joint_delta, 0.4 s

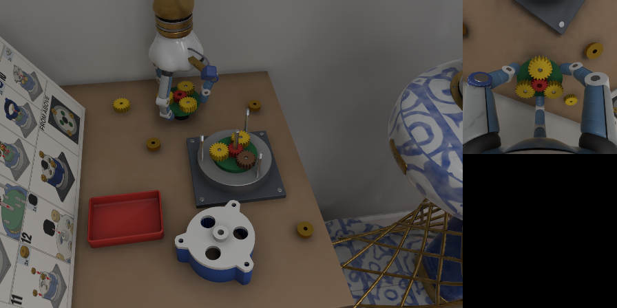R joints 20 52 -2 88 2 41 -25, 546 -193 40, -1 0 -100, 100 3 -1, 70, tips 0 -44 146, 38 22 146, -36 21 146. Torso joints 572. Base. Camera 568 404 565, -14 -64 -75, -99 16 5

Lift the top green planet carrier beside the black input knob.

R499514500503500479501485t500514497i484487496m516490496 B500500500
